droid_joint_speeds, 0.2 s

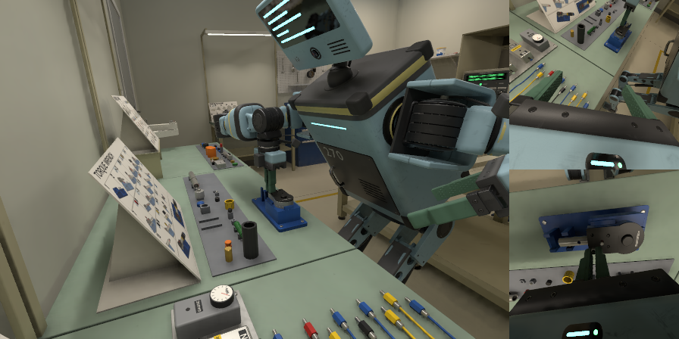R joints 117 21 -83 126 -90 98 -82, 347 -44 84, 0 -1 -100, -13 99 -1, 7. L joints 135 127 -88 128 140 -78 -64, 274 405 195, 34 -75 -58, -91 -41 0, 110. Torso joints 329. Base. Camera 631 651 368, -31 -91 -28, -94 34 -6

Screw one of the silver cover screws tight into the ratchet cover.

[0.02, 0.04, 0.00, 0.05, -0.02, -0.02, 1.65, 1.00, 0.00, 0.00, 0.02, 0.00, 0.01, -0.01, 0.01, 0.00, -0.006, 0.000, 0.000, 0.00]
